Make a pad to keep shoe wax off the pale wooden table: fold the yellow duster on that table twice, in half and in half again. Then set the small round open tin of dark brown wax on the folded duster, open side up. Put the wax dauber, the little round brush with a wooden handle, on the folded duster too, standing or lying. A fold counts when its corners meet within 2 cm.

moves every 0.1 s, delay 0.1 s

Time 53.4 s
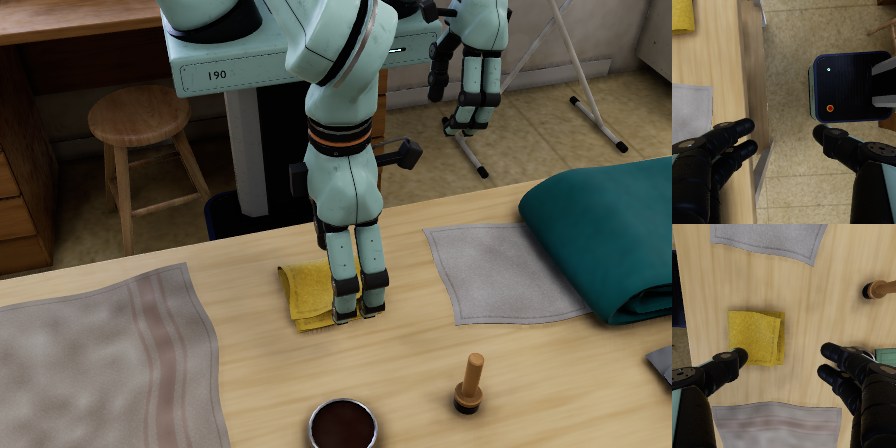C542 R502632380500600500527500404090t500443677i515555678m485555678e463548459 L543630462482598495473500596072t500548677i515454678m485454678e602527533

R496505510499485500500t500510500i500490500m500490500
R495506512500482500500t500511500i500489500m500489500
R494506512500482500500t500501500i500499500m500499500
R494507512500482500500t500507499i500494500m500495499
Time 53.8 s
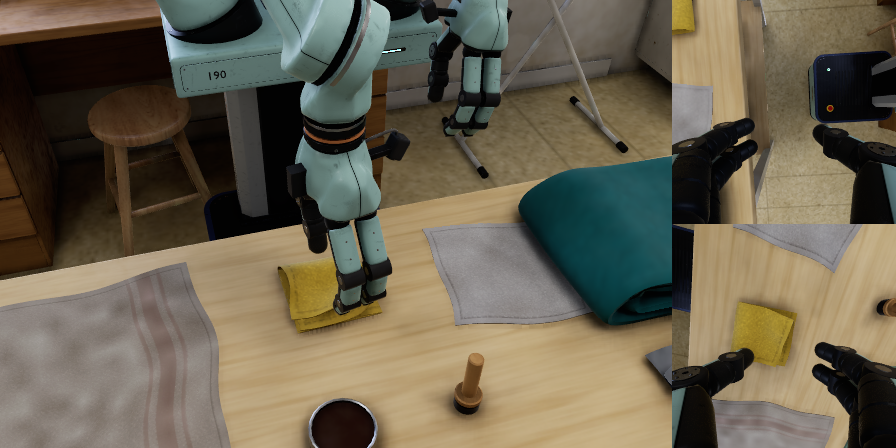C542 R500634384500600500546500411072t500452677i515546678m485547678e461543460 L543630462482598495473500596072t500548677i515454678m485454678e602527533

R494506512500481500500t500501500i500499500m500498500
R494506513500481500500t500505500i500495500m500495500
R495506513500482500500t500503500i500498500m500498500
R495506512500482500500t500513498i500490499m500491499
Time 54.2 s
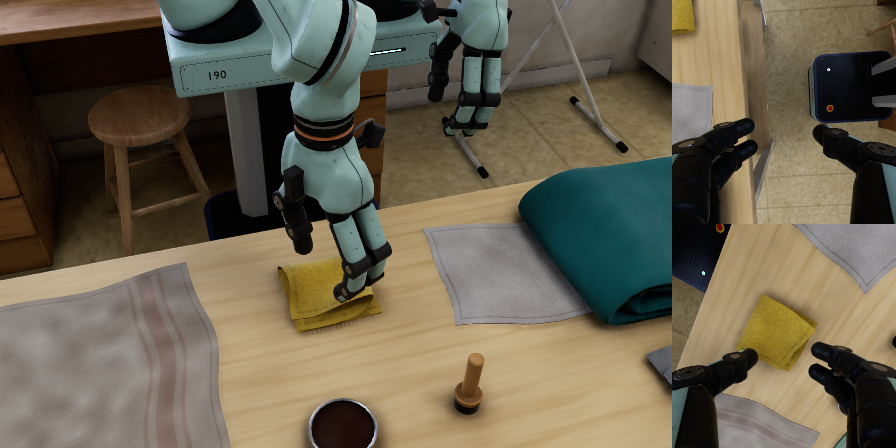C542 R497637389500600500569500428065t500456677i515543678m485543678e456538462 L543630462482598495473500596072t500548677i515454678m485454678e602527533

R496506510501483500500t500501500i500499500m500499500
R496506508501486500500t500503500i500497500m500496500
R497510505500491500500t500495501i500502501m500501501
R498514503500496500500i500501500m500501500
